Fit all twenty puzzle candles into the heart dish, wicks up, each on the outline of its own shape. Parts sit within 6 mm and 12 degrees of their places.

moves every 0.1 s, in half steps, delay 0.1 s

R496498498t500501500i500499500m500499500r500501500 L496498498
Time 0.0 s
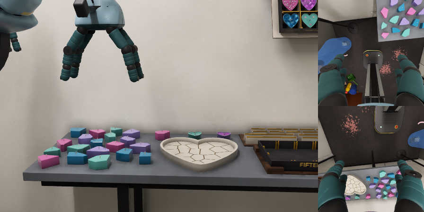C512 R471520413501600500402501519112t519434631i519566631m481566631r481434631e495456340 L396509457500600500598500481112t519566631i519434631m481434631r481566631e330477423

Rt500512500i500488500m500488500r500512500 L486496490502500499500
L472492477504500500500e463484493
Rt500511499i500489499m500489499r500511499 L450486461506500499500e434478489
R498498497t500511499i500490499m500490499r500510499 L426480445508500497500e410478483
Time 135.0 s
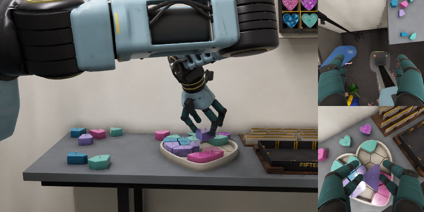C512 R530566480526587542583501445050t519467631i519533631m481527632r481474632e530499385 L368497452504598519598500480112t519566631i519434631m481434631r481566631e297477431

R543510494501484497500
hold
hold
hold
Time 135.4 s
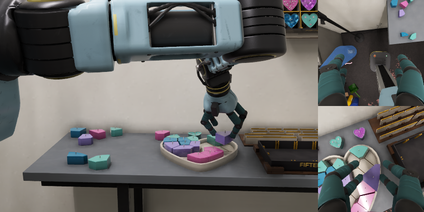C512 R541568480522587545590501455050t519467631i519533631m481527632r481474632e530501381 L368497452503598519598500481112t519566631i519434631m481434631r481566631e298477431

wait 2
R499498498
hold
R496498498
R496498498501500502500
hold
R497498499
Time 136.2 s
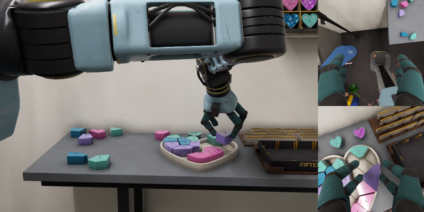C512 R541568480522587545590501455050t519467631i519533631m481527632r481474632e530501381 L368497452503598519598500481112t519566631i519434631m481434631r481566631e298477431

hold
hold
R499508498
R498516497
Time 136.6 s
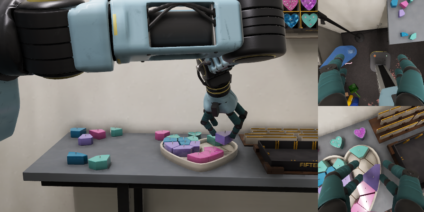C512 R541568480521587545590501455050t519467631i519533631m481527632r481474632e530501381 L368497452503598519598500481112t519566631i519434631m481434631r481566631e298477431

R498520497
R497518499
R497516499
R497516499
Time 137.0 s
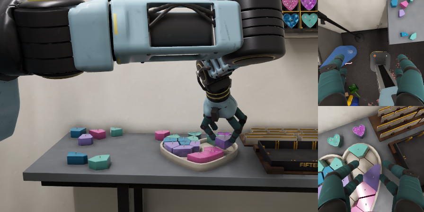C512 R541571480521587545589501455050t519467631i519533631m481527632r481474632e530502382 L368497452503598519598500481112t519566631i519434631m481434631r481566631e298477431

R496518498
R496522498e496500509
R499522494e498500508
R499520491e497500507
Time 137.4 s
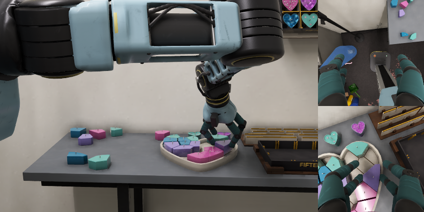C512 R540575480521587545590501455050t519467631i519533631m481527632r481474632e530502383 L368497452503598519598500480112t519566631i519434631m481434631r481566631e297477431

hold
hold
Rm500499499r500501498
Rm500498499
